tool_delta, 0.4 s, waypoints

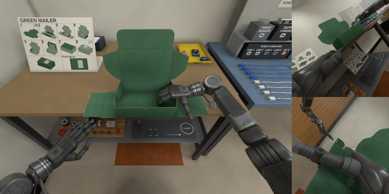R 94 480 400, -51 86 1, -86 -51 -3, 64, tips 122 2 32, 21 80 125, 4 81 125, -13 81 122, -28 83 109. L -251 533 225, 29 82 50, -42 58 -70, 42, tips 55 -91 68, 27 -143 97, 4 -154 102, -18 -145 98, -39 -123 85. Base. Head 0 37. Camera 1262, 0 72 69, 100 0 0

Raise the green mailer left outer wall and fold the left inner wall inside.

R503495513499502501499t500499500i500500500m500500501r500501500l500500500 L499502506500500500501t499500500i500500500m500500500r500500499l500500500 B500500500
